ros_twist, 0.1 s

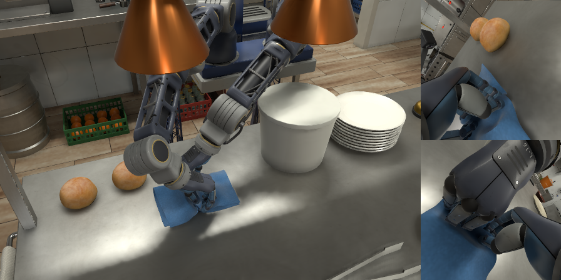R 770 -382 13, 0 0 -100, 3 100 0, 1, tips 14 31 104, 18 44 104, 3 43 105, -11 39 102. L 695 -392 12, 0 0 -100, -11 99 0, 0, tips 13 -24 103, 17 -35 103, 4 -36 103, -11 -38 103. Camera 1358 -541 677, -75 24 -61, 33 95 -3

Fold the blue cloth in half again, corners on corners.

right_twist: {linear: {x: 0.000, y: 0.000, z: 0.000}, angular: {x: 0.00, y: 0.00, z: 0.00}}
right_gripper: {position: 0.000}
right_thumb: {thumb_x: 0.000, thumb_y: 0.000, thumb_z: 0.000}
right_index: {index_x: 0.000, index_y: 0.000, index_z: 0.000}
right_middle: {middle_x: 0.000, middle_y: 0.000, middle_z: 0.000}
right_ring: {ring_x: 0.000, ring_y: 0.000, ring_z: 0.000}
left_twist: {linear: {x: 0.000, y: 0.000, z: 0.000}, angular: {x: 0.00, y: 0.00, z: 0.00}}
left_gripper: {position: 0.000}
left_thumb: {thumb_x: 0.000, thumb_y: 0.000, thumb_z: 0.000}
left_index: {index_x: 0.000, index_y: 0.000, index_z: 0.000}
left_middle: {middle_x: 0.000, middle_y: 0.000, middle_z: 0.000}
left_ring: {ring_x: 0.000, ring_y: 0.000, ring_z: 0.000}
